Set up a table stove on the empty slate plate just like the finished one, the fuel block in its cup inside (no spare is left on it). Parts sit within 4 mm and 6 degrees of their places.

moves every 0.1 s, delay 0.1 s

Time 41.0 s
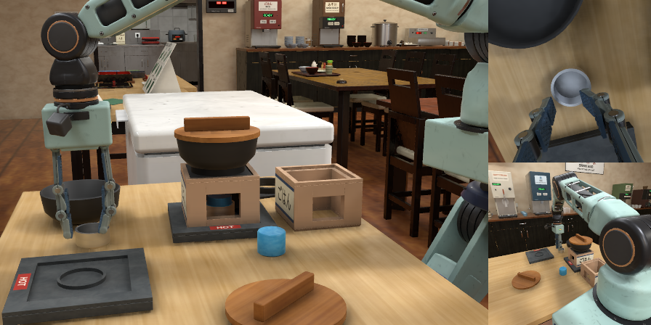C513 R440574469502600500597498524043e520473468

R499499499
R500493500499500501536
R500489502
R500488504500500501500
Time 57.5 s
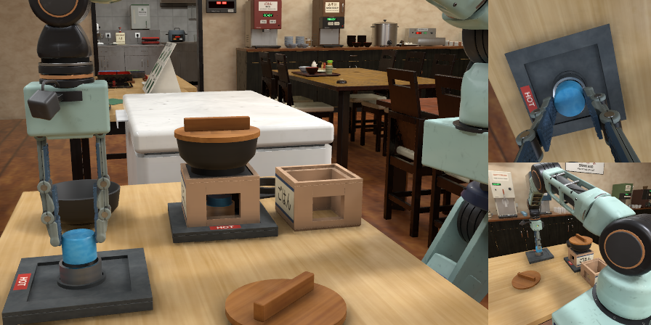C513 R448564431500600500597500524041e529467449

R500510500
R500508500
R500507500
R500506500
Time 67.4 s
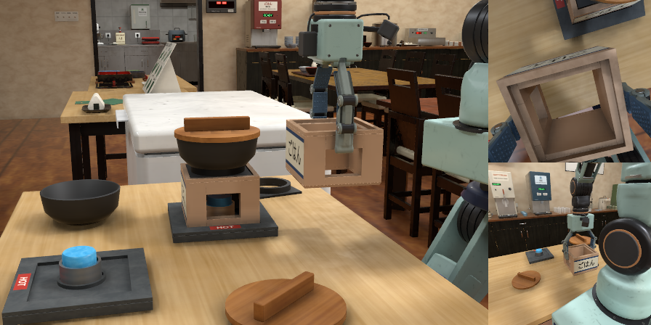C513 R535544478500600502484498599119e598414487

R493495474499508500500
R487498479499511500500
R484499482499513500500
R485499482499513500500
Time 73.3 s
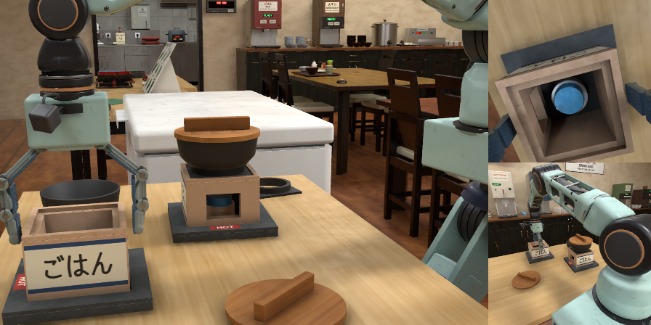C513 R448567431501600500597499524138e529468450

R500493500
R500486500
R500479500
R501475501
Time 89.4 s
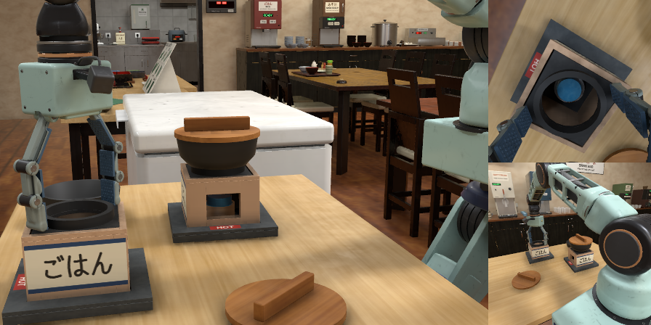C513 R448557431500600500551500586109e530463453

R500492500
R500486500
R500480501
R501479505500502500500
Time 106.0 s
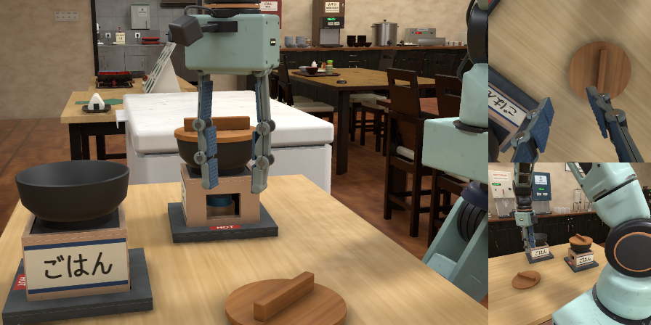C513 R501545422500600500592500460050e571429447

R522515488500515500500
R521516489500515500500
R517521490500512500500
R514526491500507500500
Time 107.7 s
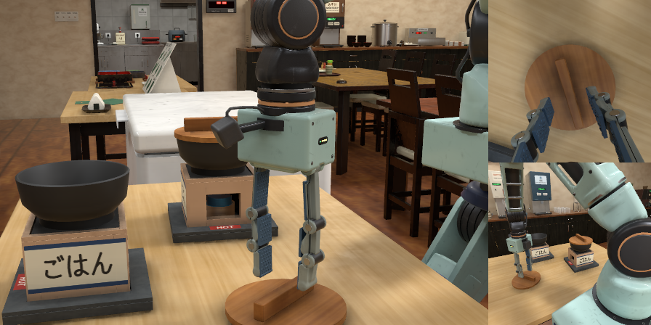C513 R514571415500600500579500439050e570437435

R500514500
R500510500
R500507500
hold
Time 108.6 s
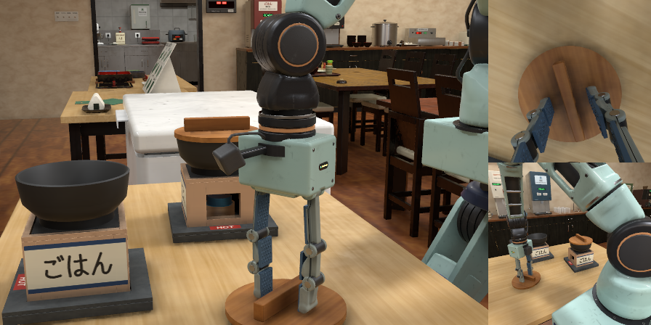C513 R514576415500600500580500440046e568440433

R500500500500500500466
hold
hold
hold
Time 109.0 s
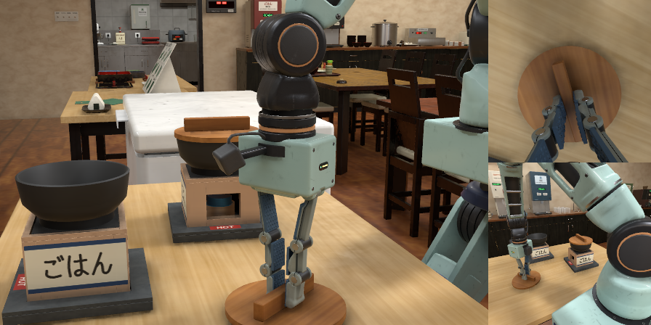C513 R514576415500600500580500440013e568440433

hold
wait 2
R500493500
R500485500
R499476500
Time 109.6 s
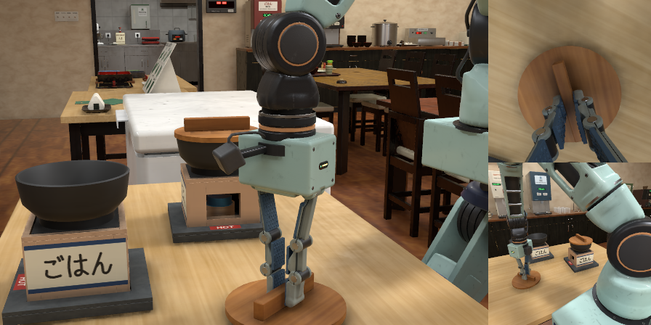C513 R514574415500600500580500440013e569438434

R498470500
R496467501500498500500
R494467502500495499500
R491468503500492499500
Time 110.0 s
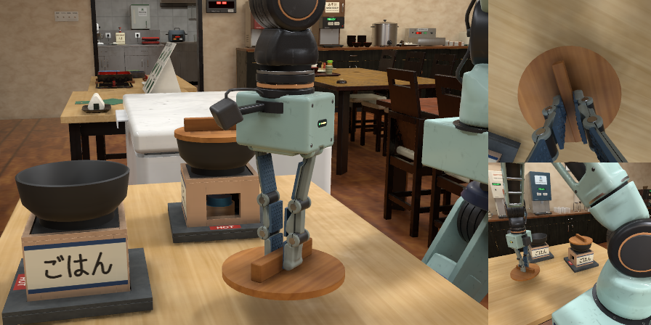C513 R513561415500600499581500442013e574432440

R489468503500491500500
R489468503500490500500
R488469503500490500500
R485471504500490500500
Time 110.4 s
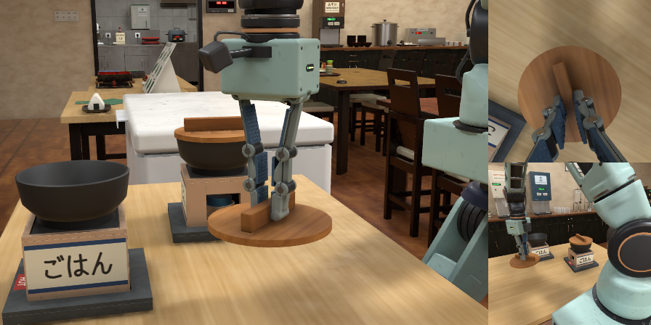C513 R508547416500600499589499454013e575428446

R482474505500489500500
R477479506501488500500
R473483507500488500500
R472485507500488500500
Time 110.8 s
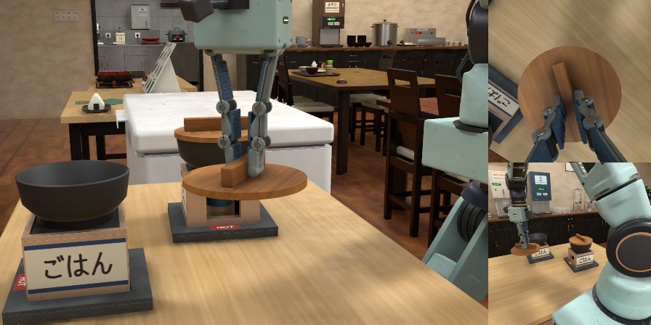C513 R499536419500600500595500470013e571429448

R472485508500487500500
R471487508500487500500
R470490508500488500500
R468494508500489501500
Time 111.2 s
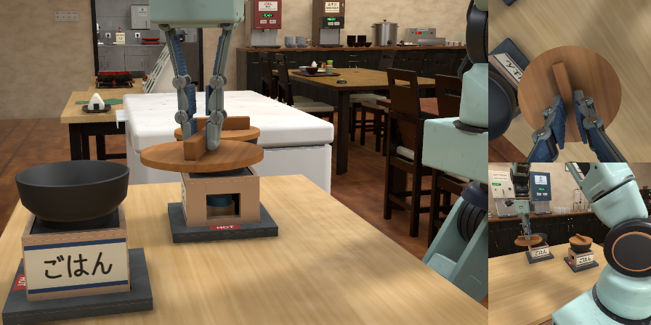C513 R486530422501600500599499489013e563433448

R467498508500490501500
R467501507500490500500
R467501507499490500500
R468500508499490501500
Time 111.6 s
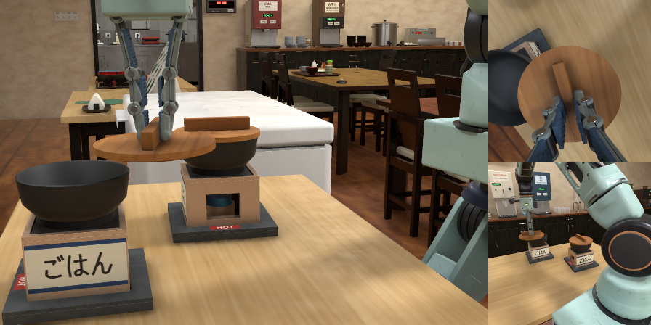C513 R471529425501600500600499505013e552440449

R468499508499490501500
R467501507500490501500
R468503508500491501500
R474508507500494500500
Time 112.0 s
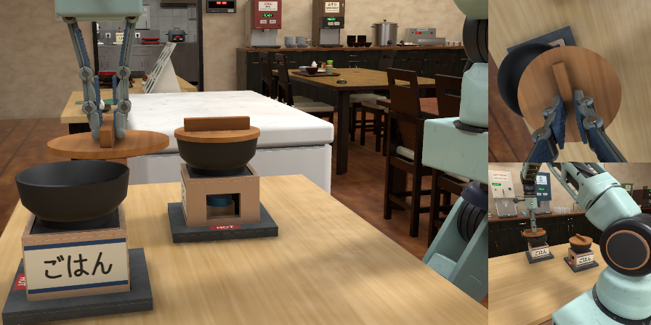C513 R457529429501600500598499521013e540450451

R479512505
R485512503
R491507502
R496503501
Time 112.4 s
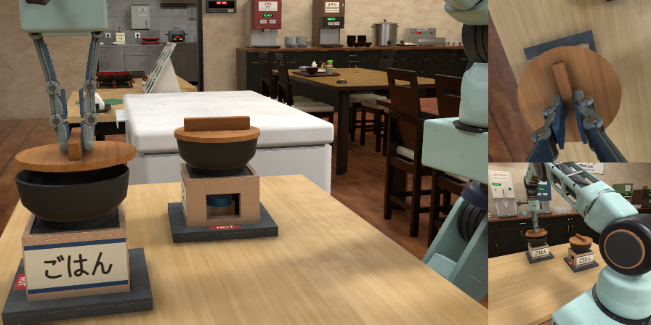C513 R449534431501600500597499524013e533459452

hold
hold
R500499500
hold
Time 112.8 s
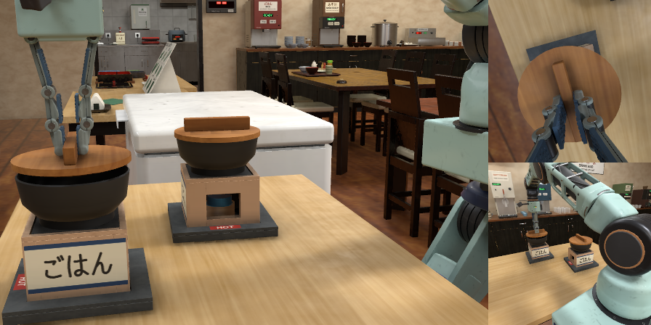C513 R448534431501600500597499524013e533459452

hold
R500501500
R500502499
R500503499
R500504500
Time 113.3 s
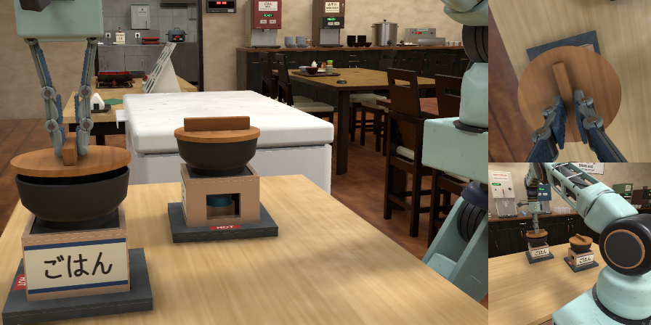C513 R448535431501600500597499524013e533459452

R500504500
R500504500
R500504500
R500503500
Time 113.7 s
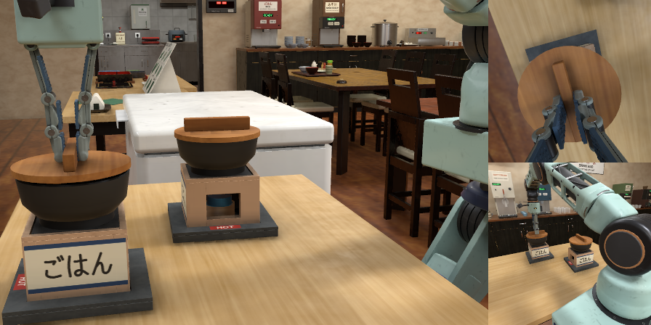C513 R448537431501600500597499524013e533460451

R500502500
hold
hold
R500502500500499500537
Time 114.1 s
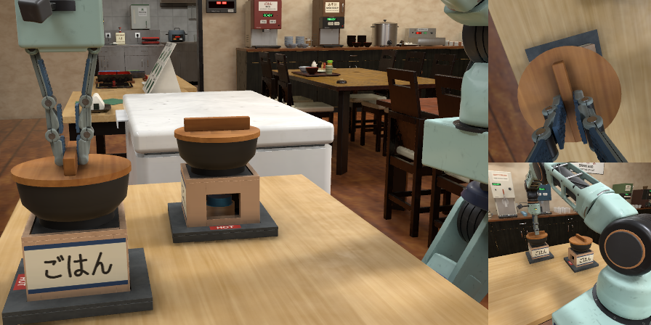C513 R448538431500600500597500524013e533459451

hold
hold
hold
hold
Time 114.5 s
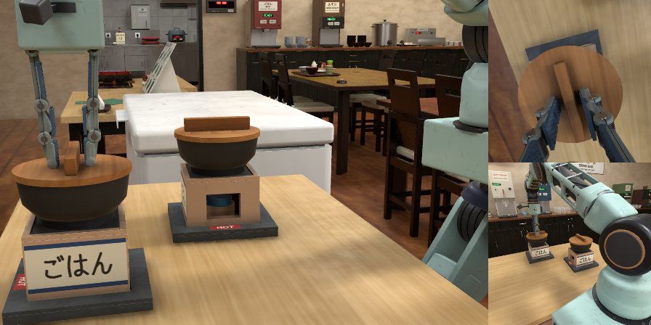C513 R448538431500600500597500525044e533459451

hold
R501496500500500500510
R501491500
R501483500
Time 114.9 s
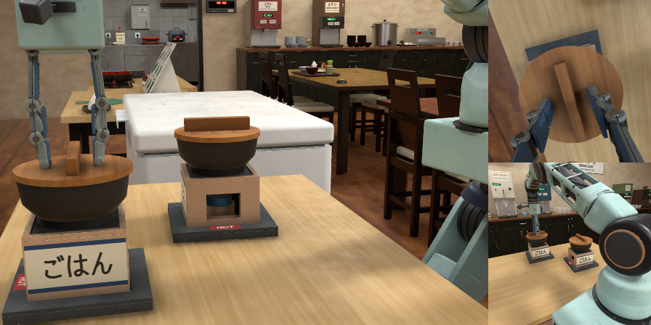C513 R448537431500600500597500525056e533459451

R500476501
R504473502500501500520
R511475503
R516478503
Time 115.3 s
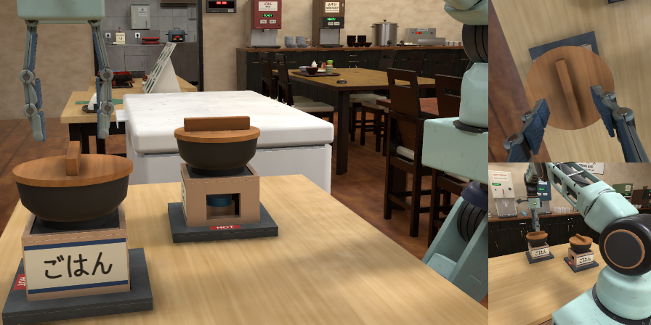C513 R450527431500600500597500524071e536454453

R518479504
R521482504500499499520
R525485504
R527488505
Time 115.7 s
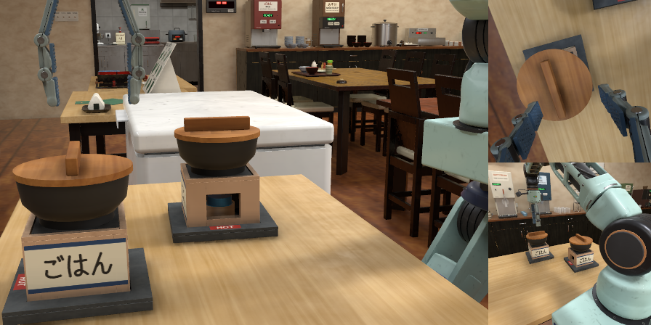C513 R458518433500600499597500525091e545443454

R527489505
R525491505
R523492504
R518494504
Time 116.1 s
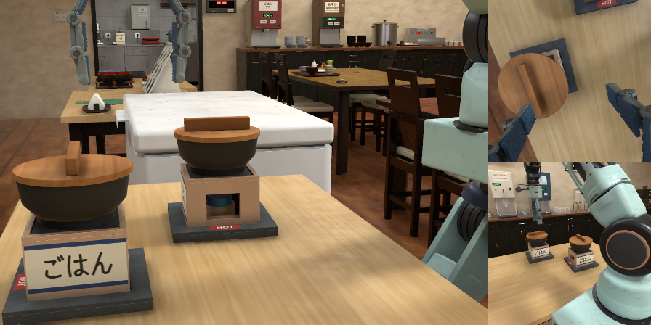C513 R470514435500600499597500525100e556433456

R512496503
R506498502
R503499500
hold
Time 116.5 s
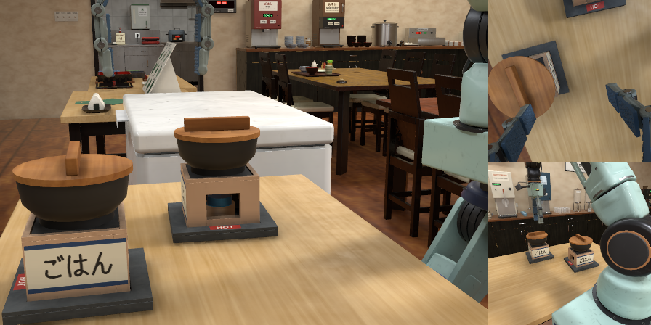C513 R474512436501600500597500525100e559431457

R500500500
hold
hold
hold
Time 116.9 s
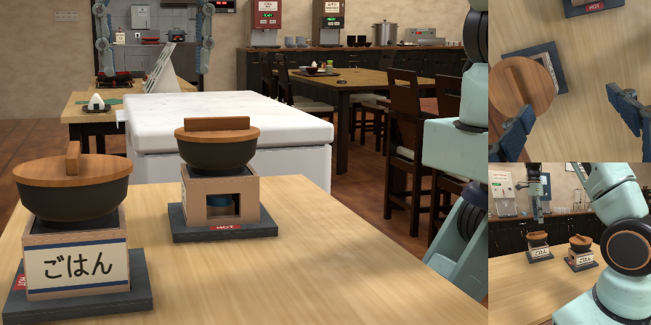C513 R475512436501600500597499525100e559431457

hold
hold
hold
hold
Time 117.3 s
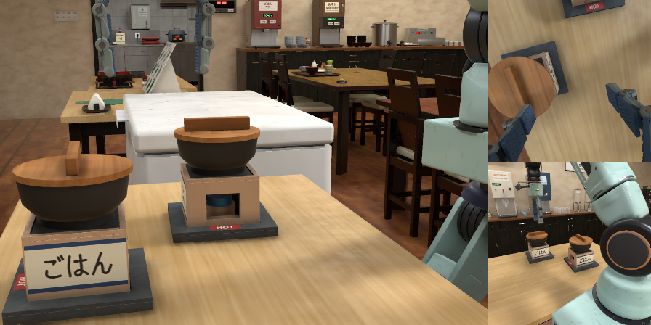C513 R475512436501600500597499525100e559431457

done
